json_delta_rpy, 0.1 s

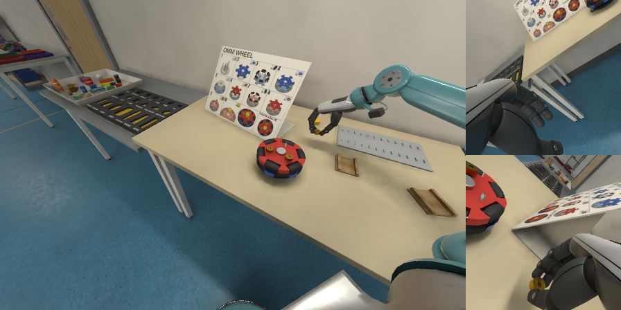R 504 -499 72, 3 1 -100, 89 46 3, 13, tips 15 33 124, 24 62 125, 6 61 125. L 363 361 173, 0 0 -100, -82 58 0, 31, tips 15 -24 125, 24 -70 126, 6 -70 125. Base. Head -23 44. Camera 192 -31 404, 66 -27 -70, -38 -92 0

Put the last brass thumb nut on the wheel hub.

{"right": {"position": {"x": -1.8, "y": 13.8, "z": 5.2}, "rotation": {"roll": 0.3, "pitch": -0.2, "yaw": 5.1}, "grip": 0.00}}
